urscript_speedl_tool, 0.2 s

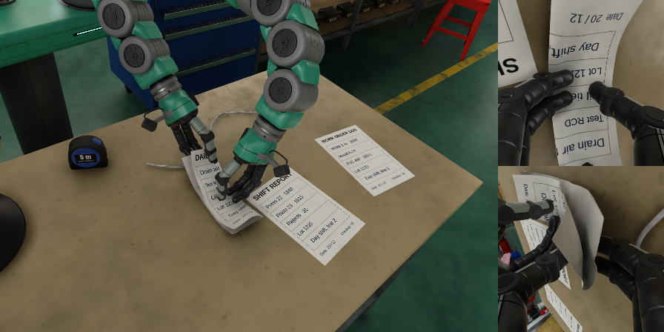R -8 558 577, 59 66 -46, -45 74 50, 19, tips 0 -19 146, 12 17 147, -12 17 147. L 44 581 504, -36 90 -26, -72 -44 -53, 14, tips 0 16 146, 12 -15 146, -12 -15 146. Camera 602, 10 70 71, 99 -14 0

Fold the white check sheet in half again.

speedl(in_tool([0.002, 0.000, -0.007, 0.00, 0.07, -0.03]), a=5) # right
rq_move(237) # right
set_thumb([0.000, 0.015, 0.000]) # right
set_index([0.000, -0.017, 0.000]) # right
set_middle([0.000, -0.016, 0.000]) # right
speedl(in_tool([0.000, 0.000, 0.000, 0.00, 0.00, 0.00]), a=5) # left
rq_move(204) # left
set_thumb([0.000, 0.000, 0.000]) # left
set_index([0.000, 0.000, 0.000]) # left
set_middle([0.000, 0.000, 0.000]) # left
